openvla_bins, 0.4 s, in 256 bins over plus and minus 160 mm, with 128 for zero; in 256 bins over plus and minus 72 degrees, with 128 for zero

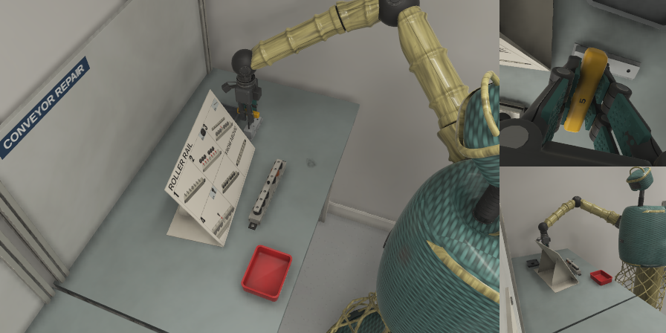R -5 -187 1619, 5 63 78, 38 -73 57, 16. Base. Camera 2128, -2 -62 -78

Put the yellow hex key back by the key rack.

128 133 134 128 128 128 1 128 128 128
